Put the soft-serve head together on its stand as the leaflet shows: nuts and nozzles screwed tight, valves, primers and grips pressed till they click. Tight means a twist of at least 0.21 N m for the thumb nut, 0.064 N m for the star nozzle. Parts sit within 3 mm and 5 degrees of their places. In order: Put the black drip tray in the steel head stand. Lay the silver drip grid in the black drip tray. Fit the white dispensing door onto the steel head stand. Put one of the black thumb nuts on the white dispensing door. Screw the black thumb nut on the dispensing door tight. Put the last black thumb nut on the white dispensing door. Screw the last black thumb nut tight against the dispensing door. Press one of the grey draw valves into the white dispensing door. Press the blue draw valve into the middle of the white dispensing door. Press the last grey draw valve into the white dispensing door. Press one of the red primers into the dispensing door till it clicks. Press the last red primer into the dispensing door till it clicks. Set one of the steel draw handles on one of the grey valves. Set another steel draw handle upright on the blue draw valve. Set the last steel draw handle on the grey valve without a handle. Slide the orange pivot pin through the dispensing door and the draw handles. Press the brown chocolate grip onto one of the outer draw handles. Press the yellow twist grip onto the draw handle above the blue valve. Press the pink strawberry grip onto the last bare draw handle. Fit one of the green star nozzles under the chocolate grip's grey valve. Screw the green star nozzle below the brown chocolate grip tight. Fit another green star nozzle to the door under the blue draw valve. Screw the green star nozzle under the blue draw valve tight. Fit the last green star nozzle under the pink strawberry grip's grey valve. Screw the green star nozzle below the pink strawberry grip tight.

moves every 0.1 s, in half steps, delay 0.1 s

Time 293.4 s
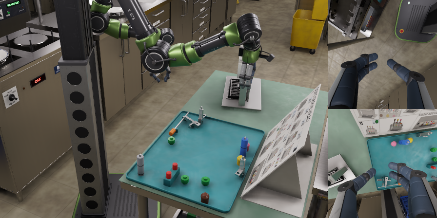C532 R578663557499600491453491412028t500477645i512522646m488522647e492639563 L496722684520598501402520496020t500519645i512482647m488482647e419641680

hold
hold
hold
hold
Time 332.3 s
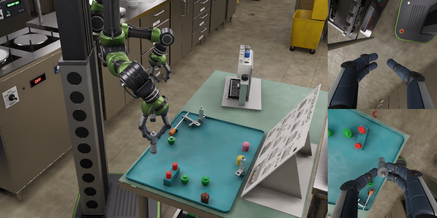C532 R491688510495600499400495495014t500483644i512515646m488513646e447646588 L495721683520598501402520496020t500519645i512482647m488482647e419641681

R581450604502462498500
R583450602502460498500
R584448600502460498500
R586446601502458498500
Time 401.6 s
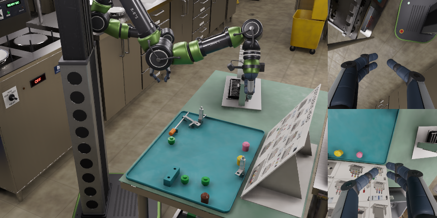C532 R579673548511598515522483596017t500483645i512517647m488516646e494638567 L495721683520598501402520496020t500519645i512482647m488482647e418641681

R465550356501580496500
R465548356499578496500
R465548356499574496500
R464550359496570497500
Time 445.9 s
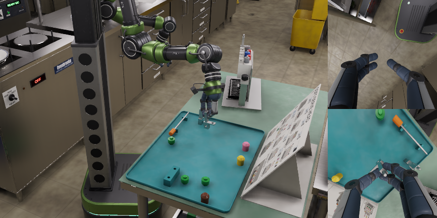C532 R542692550491599506468492594000t500491643i512509647m488499642e470646611 L499721732520598501402520498020t500519645i512482647m488482647e422641731

R552428605502490502500
R554430607504488503500
R552432609504488503500
R549432610504488503500
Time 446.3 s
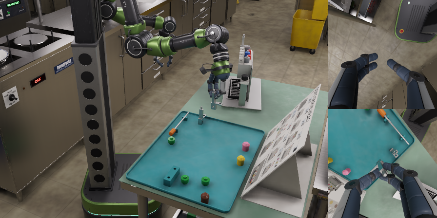C532 R551680568490599506462491592000t500491643i512509647m488499642e473646613 L499721732520598501402520498020t500519645i512482647m488482647e422641731

R549434614504488503500
R551434615504486503500t500512495i500480490
R553434615504486503500
R555434613502486502500
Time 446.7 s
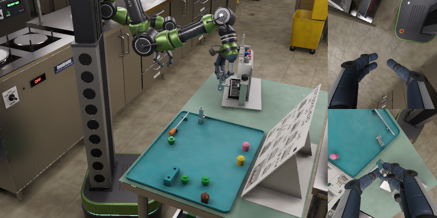C532 R559669587488599506456489589000t500491644i512509647m488499642e480644616 L499721732520598501402520498020t500519645i512482647m488482647e422641731

R555436611502486502500
R556438610502486502500
R556440610504486503500
R553442611504488503500
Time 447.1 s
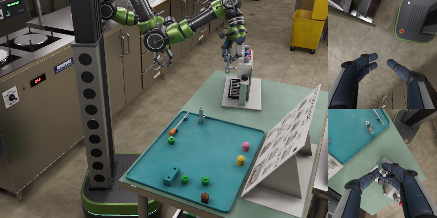C532 R569658606486599505449488585000t500491644i512509647m488499642e491640620 L499721732520598500402520498020t500519645i512482647m488482647e422641731

R553444611504488503500
R553448613502488502500
R553454615502488502500
R552464617502488502500
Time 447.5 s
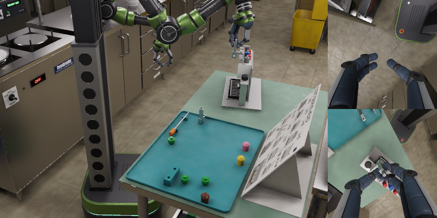C532 R578649625483598505443486581000t500491644i512509647m488499642e503634627 L499721732520598500402520498020t500519645i512482647m488482647e422641731

R551482613502490502500
R548502604502492502500
R537524578
R522536549
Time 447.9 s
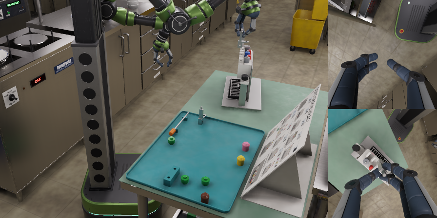C532 R587645645481598505438485577000t500491644i512509647m488499642e512627636 L499721732520598500402520498020t500519645i512482647m488482647e422641731

R509530520
R501516506
hold
hold
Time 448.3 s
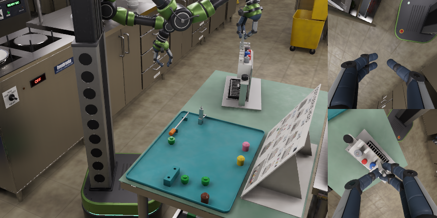C532 R591650651481598505437484576000t500491644i512509647m488499642e513625639 L499721732520598500402520498020t500519645i512482647m488482647e422641731

hold
hold
Ri500479489
hold
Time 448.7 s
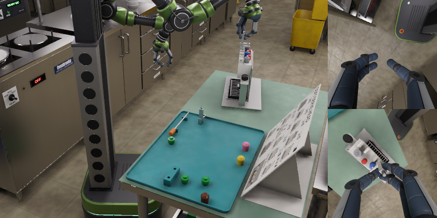C532 R591651651481598505437484576000t500491644i512509647m488499642e513625639 L499721732520598500402520498020t500519645i512482647m488482647e422641731

hold
hold
hold
R496496497
hold
hold
R496498497
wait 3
R498500498500500498500
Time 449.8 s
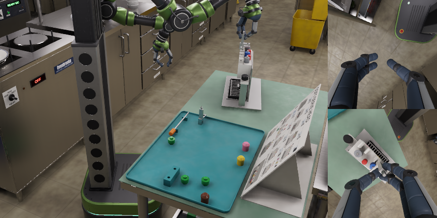C532 R590651651481598505437484576000t500491644i512509647m488499642e513625639 L499721732520598500402520498020t500519645i512482647m488482647e422641731

R501502496501500494500
R501506494501500492500
R501508496
R500510498
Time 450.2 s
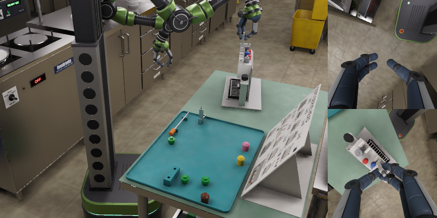C532 R591651650484599505437485576000t500491644i512509647m488499642e512626638 L499721732520598500402520498020t500519645i512482647m488482647e422641731

R500510500
R498512500
R498512500
R498512500
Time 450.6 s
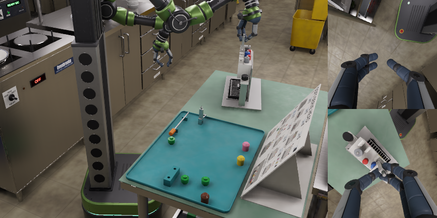C532 R591654650484599506437486576000t500491644i512509647m488499642e511627638 L499721732520598500402520498020t500519645i512482647m488482647e422641731

R498512500
hold
R496504497t500512495i500478488
hold
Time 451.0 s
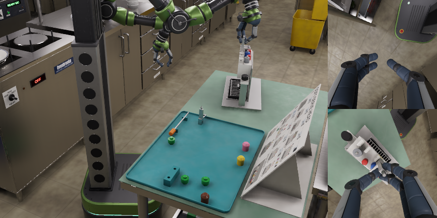C532 R591656650485599506437486576000t500491644i512509647m488499642e511627638 L499721732520598500402520498020t500519645i512482647m488482647e422641731

hold
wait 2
R498498500
hold
hold
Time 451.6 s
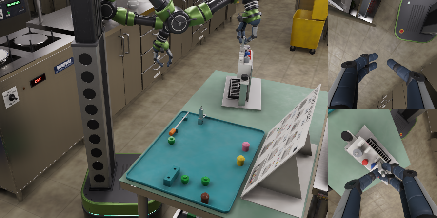C532 R591656650485599506437486576000t500490644i512508647m488498642e510628638 L499721732520598500402520498020t500519645i512482647m488482647e422641731

hold
R496498499500500498500
R494500501499500496500
R494504501499500494500
R496506501
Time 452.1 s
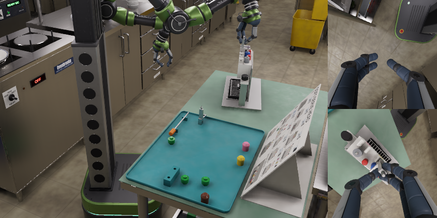C532 R591656650485599506437486576000t500490644i512508647m488498642e510628638 L499721732520598500402520498020t500519645i512482647m488482647e422641731

R498508500
R498510500
R498512500
R498512500
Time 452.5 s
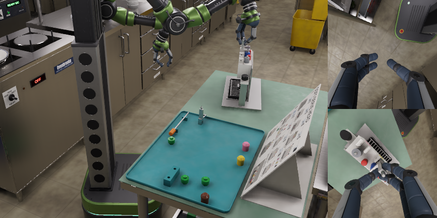C532 R591658650487599505436488576000t500490644i512508646m488498642e508629638 L499721732520598500402520498020t500519645i512482647m488482647e422641731

R498512500
R496512499
R496510499
R498498500
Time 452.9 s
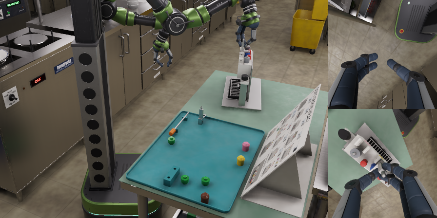C532 R591660651487599505436488576000t500490644i512508646m488498642e508629637 L499721732520598500402520498020t500519645i512482647m488482647e422641731

hold
hold
hold
hold
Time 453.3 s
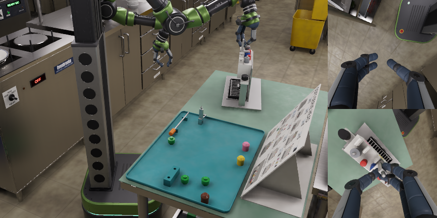C532 R591660651487599505436488576000t500490644i512508646m488498642e508629637 L499721732520598500402520498020t500519645i512482647m488482647e422641731

R496498499
Rt500508497i500485493m500497499
Rt500502500i500496499m500499500
Rt500499500i500501500m500501500
Rt500498500i500502500m500503500
